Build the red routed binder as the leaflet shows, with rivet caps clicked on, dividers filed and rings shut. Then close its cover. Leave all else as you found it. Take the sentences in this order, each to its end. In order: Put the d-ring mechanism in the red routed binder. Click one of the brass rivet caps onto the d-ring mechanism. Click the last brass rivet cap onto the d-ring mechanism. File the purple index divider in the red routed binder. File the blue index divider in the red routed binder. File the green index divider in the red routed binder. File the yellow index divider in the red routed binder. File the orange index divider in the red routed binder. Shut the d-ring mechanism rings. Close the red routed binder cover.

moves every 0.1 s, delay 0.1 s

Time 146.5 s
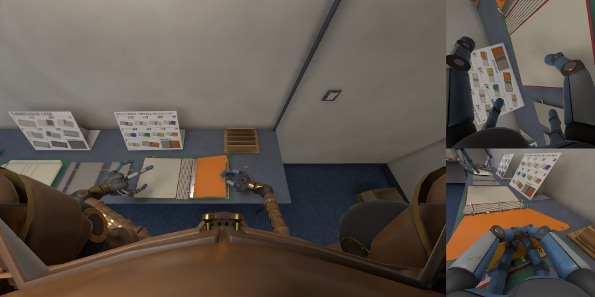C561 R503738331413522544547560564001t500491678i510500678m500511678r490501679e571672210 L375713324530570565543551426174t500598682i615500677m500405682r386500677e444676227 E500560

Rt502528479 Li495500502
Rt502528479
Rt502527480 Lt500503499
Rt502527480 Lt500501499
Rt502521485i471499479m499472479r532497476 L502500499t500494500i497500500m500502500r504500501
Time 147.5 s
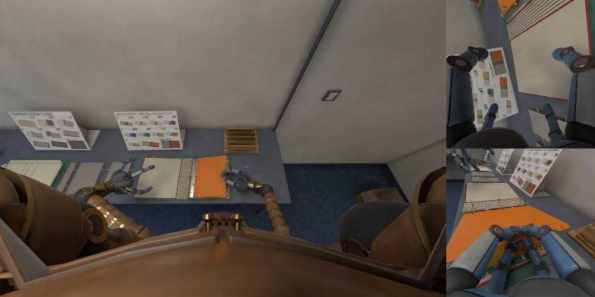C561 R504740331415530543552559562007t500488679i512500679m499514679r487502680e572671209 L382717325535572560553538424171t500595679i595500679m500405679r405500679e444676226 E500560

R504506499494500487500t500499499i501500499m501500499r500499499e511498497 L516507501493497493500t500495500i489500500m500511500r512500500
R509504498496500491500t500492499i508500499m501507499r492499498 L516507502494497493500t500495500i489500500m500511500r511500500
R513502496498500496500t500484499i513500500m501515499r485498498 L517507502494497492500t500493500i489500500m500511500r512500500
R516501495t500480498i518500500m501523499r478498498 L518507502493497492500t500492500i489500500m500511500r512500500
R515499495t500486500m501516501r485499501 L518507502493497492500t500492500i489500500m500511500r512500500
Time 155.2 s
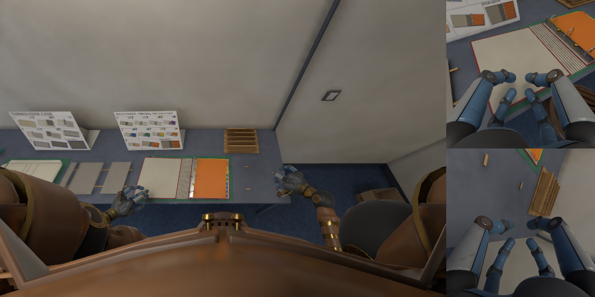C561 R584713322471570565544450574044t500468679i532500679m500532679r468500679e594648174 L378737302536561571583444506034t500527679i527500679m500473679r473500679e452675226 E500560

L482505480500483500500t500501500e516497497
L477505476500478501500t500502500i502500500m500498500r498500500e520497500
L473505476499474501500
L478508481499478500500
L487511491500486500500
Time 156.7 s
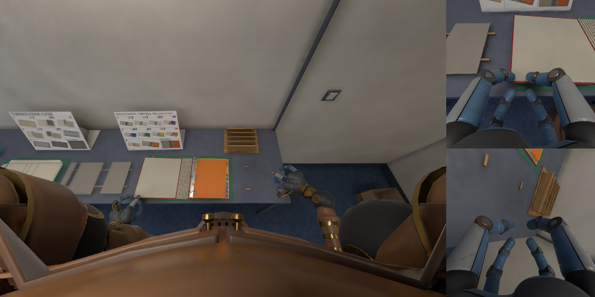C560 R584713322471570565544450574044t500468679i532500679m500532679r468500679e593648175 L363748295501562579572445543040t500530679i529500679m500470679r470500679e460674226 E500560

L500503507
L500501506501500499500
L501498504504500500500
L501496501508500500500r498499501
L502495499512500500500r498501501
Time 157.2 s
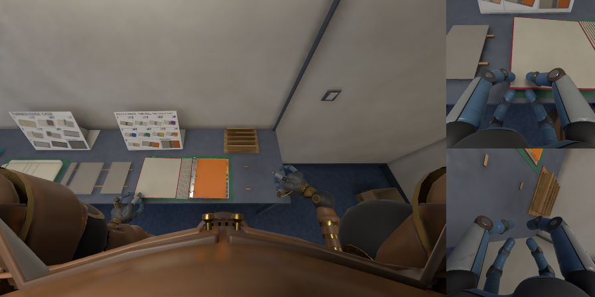C560 R584713322471570565544450574044t500468679i532500679m500532679r468500679e593648175 L363748298501559581571443541040t500530679i529500679m500470679r471498678e460674227 E500560

L504493498515500500500
L505491497517500500500
L505491497518500499500r500503500
L504491498518500499500
L503492498518500500500r501503500
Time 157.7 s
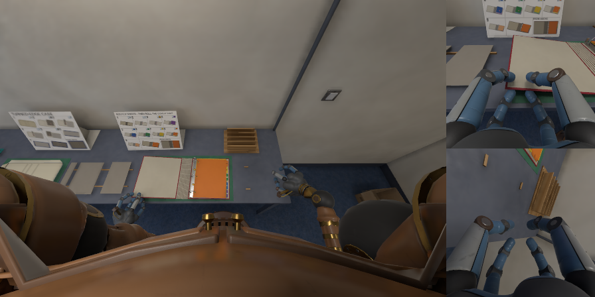C560 R584713322471570565544450574044t500468679i532500679m500532679r468500679e593648175 L365743297501532595571433522040t500530679i529500679m500470679r469499679e457675229 E500560

L503492498517500500500
L504490499516501501500
L508481500510501508500
L513471502503501517500t500501500i501500500
L517464503500502522500r500502499
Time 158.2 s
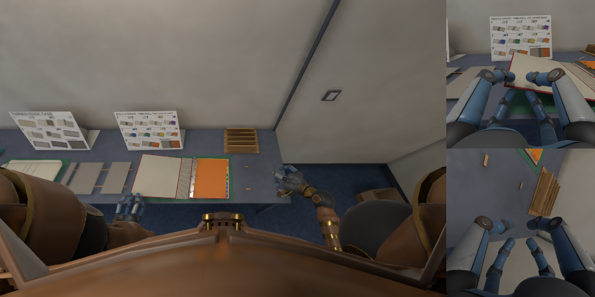C560 R584713322471570565544450574044t500468679i532500679m500532679r468500679e594648174 L369734297501507600577436504040t500530679i529500679m500470679r470500679e459675228 E500560

L517464504500502523500
L510478503500501515500
L503493501
L499500500
hold
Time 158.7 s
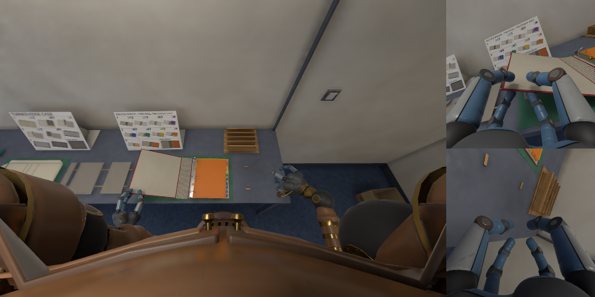C560 R583713322471570565544450574044t500468679i532500679m500532679r468500679e593648175 L374722298501509600591459503041t500530679i530500679m500470679r469501679e467672225 E500560

hold
hold
L513482502500502513500i501500500m500499500e517496502
L525465503500503526500t500501500i502500500m500498500r499500500e535490500
L531463503500502527500e540487500
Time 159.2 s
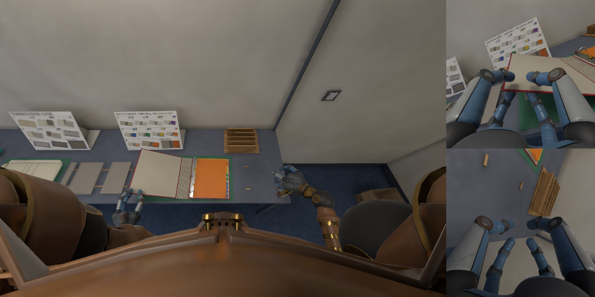C560 R584713322471570565544449574044t500468679i532500679m500532679r468500679e594648175 L378717299502509600596472501041t500530679i530500679m500470679r469501679e475670225 E500560

L532467503501502525500e538486500
L534470502501503524500t500501500m500499500r499500500e536485502
L539472502501506523500t500501500e535483501
L543475502501508522500t500502500i501500500m500499500r499500500e534482502
L547479503502510523500m500499499e531483501
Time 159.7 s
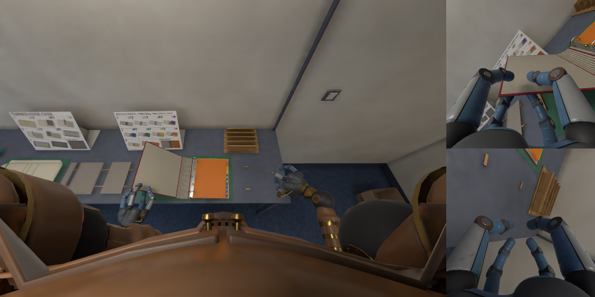C560 R584713322471570565544450574044t500468679i532500679m500532679r468500679e593648175 L398700300504510599598520494045t500532679i532500679m500467679r467500679e496661226 E500560

L549484505502513524500e526484500
L547490504501514523500e522485498
L544495502500514522500e520486499
L543500501500514521500e518487502
L541503500501514521500e517487500
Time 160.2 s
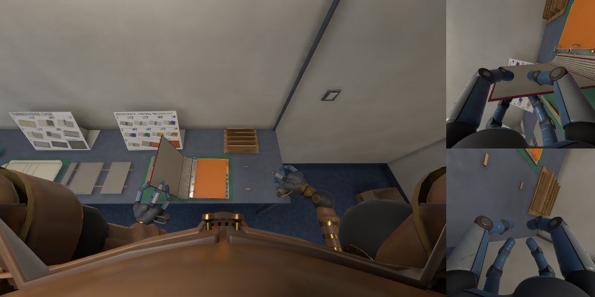C560 R583713322471570565544450574044t500468679i532500679m500532679r468500679e593648175 L425693301521515597576560474048t500533679i533500679m500466679r467500679e509651226 E500560

L539506500502515522500e514488498
L538509499502515522500e512489500
L537514500503515521500e511490499
L536517501504516522500e510491500
L537517501505516522500e510490502
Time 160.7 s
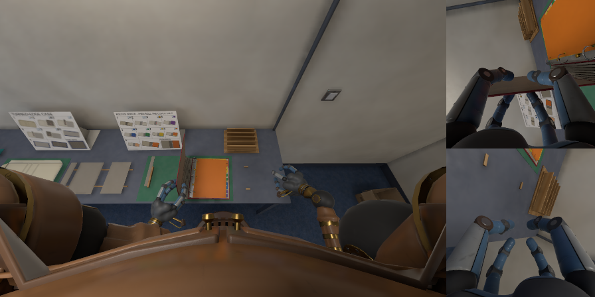C560 R583713322471570565544450574044t500468679i532500679m500532679r468500679e593648174 L448699301539523589535586463048t500533679i533500679m500466678r467500679e517645226 E500560

L536517500505516521500e510490499
L536519500506517521500e508491497
L534521500507517522500m500501500r501500500e506493498
L531523500509518522500t500496498i494500497m500504498r505500498e505496503
L529525499510518521500t500492497i488500495m500510496r511500496e502499504
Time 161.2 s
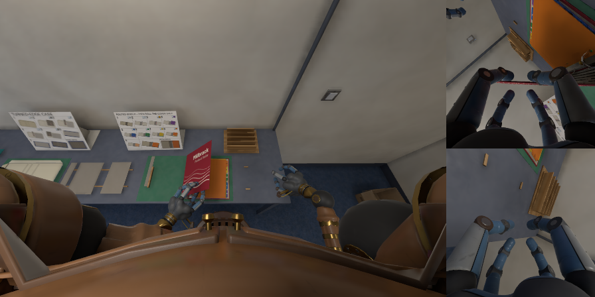C560 R583713322471570565544450574044t500468679i532500679m500532679r468500679e593648175 L469710301553532578485595472048t500534679i533500679m500467678r467500679e521641226 E500560

L525527500511516519500t500487495i481500492m500516493r517500492e500500501
L523529501512513516500t500484492i478500488m500522489r522500488e498502501
L519530501511509514500t500489494i484500491m500515492r515500491e497503499
L516530501509506512500t500496499i492499497m500505499r507502498e496503497
L512529500507505510500t500504503i498498500m501494504r496504504e496504502
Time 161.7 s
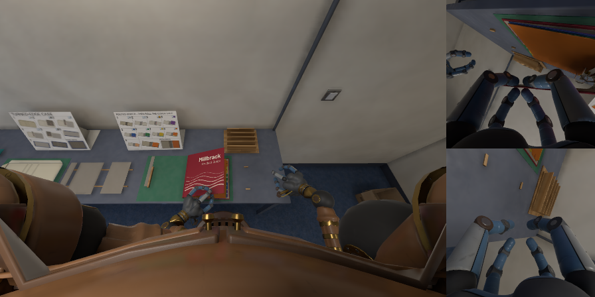C560 R583713322471570565544450574044t500468679i532500679m500532679r468500679e593648174 L483726301561533572451587501012t500518672i518501673m499486669r485498670e520642226 E500560

L508526500505504508500t500507504i501497501m501491506r492504506e495505503
L505522500504504507500i503498502m500490506r491502505e495505499
L503518500504503507500t500509504i514499505m500487506r484501506
L499499500500500500500i516499505r487500505
Li515499504r492500503
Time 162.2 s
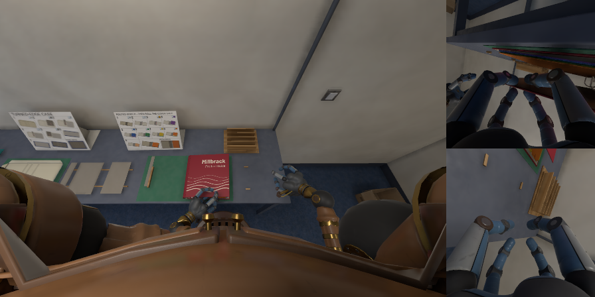C560 R583713322471570565544450574044t500468679i532500679m500532679r468500679e593648174 L487738301561534572441580513034t500528677i526501678m500474677r473500677e517645226 E500560

Li509498502
Lr501500500
Li501497501
Li498497500
L499503499501500501500i496497499
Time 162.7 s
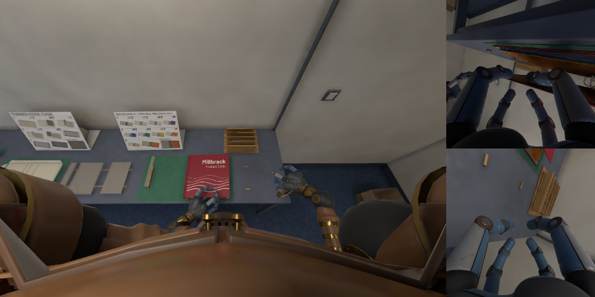C560 R583713322471570565544450574044t500468679i532500679m500532679r468500679e593648174 L486736301561534571442581511042t500531679i538500681m500469678r469500679e517645226 E500560

L499507499502501503500i495498499
L500510499502502504500i494499498
L501512499503502504500i494500498e495504500
L500509499503502503500i494500498e496503502
Li495500498e499501501
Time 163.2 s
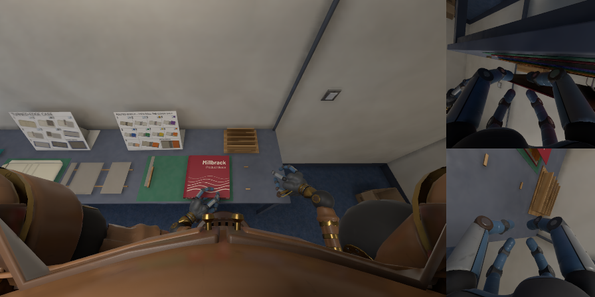C560 R583713322471570565544450574044t500468679i532500679m500532679r468500679e593648175 L487742301561534571438576517042t500531679i533499680m500469678r469500679e515647226 E500560

Li495500498
hold
hold
L495500494e501500504
L489500486e499502505
L485500482e496504500
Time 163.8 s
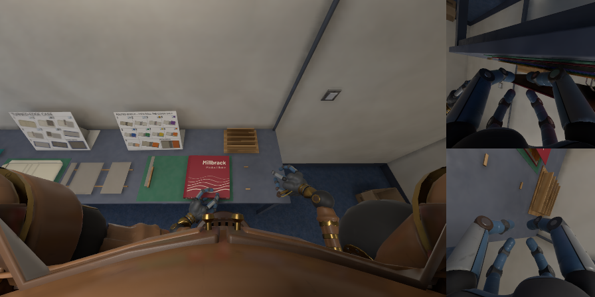C560 R583713322471570565544450574044t500468679i532500679m500532679r468500679e592648174 L485741297561534571438576517042t500531679i529499678m500469678r469500679e515647227 E500560

L485500480i500500501e494504495
L484499481i502501501e493505494
L482497483e493505495
L477490486e493505497
L471482490i501500500e493506498
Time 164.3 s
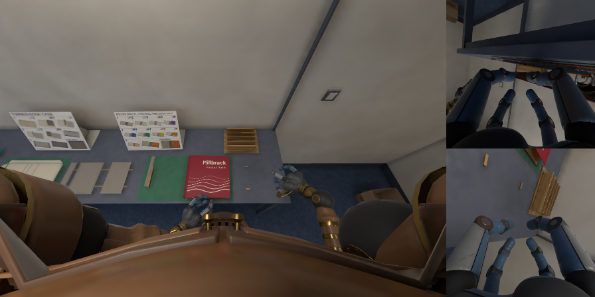C560 R583713322471570565544450574044t500468679i532500679m500532679r468500679e593648175 L475739288561534571438576517042t500531679i531500679m500469678r469500679e511650225 E500560

L468478492e492507499
L468477493e491507500
L467476494e489508501
L466477494e487510501
L476484496e490508501
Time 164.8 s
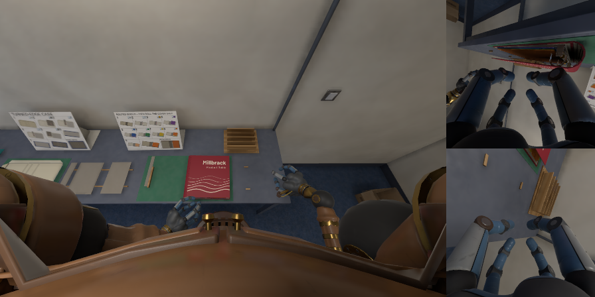C560 R583713322471570565544450574044t500468679i532500679m500532679r468500679e593648175 L458727284561535571437576517042t500531679i531500679m500469678r469500679e506654225 E500560

L490493499
hold
hold
hold
hold
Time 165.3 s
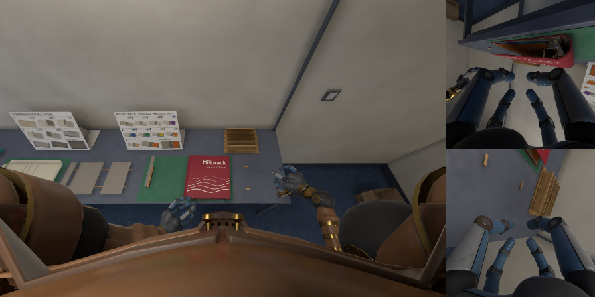C560 R583713322471570565544450574044t500468679i532500679m500532679r468500679e593648175 L455725283562534571438576517042t500531679i531500679m500469678r469500679e504655225 E500560

L498501500
L498501500
hold
hold
hold
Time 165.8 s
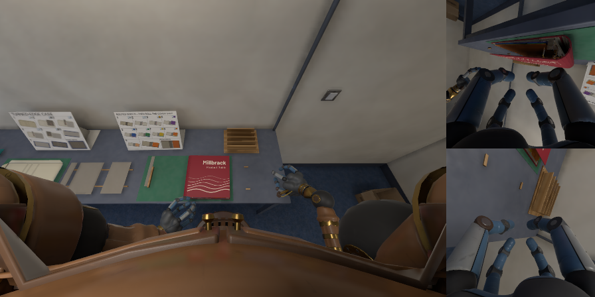C560 R583713322471570565544450574044t500468679i532500679m500532679r468500679e593648175 L455725283562534571438576517042t500531679i531500679m500469678r469500679e504655225 E500560

hold
hold
hold
hold
hold
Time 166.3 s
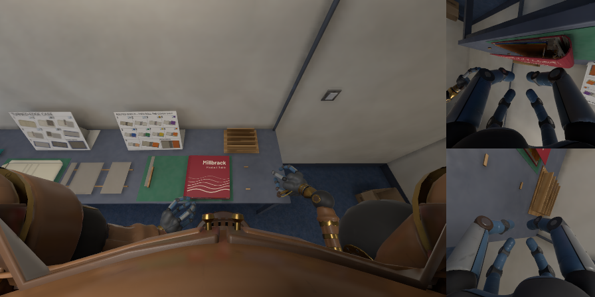C560 R583713322471570565544450574044t500468679i532500679m500532679r468500679e593648175 L455725283562534571438576517042t500531679i531500679m500469678r469500679e504655225 E500560

done
